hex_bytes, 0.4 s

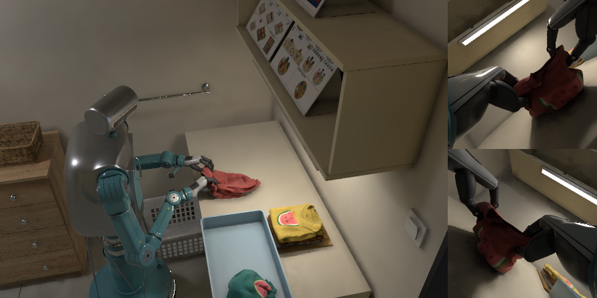R -94 1301 1442, 64 64 42, 54 -77 35, 2, tips 16 42 122, 21 58 124, 4 59 124. L -112 1304 1568, 76 64 -9, -64 76 7, 1, tips 16 -42 123, 21 -58 125, 4 -58 125. Base. Camera 1378, -2 60 80, 100 3 0

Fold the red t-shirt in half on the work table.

84A7307D0800800800FFF80080080080080080080080080082F8CD7D4800800800FFF800800800800800800800800800800800800
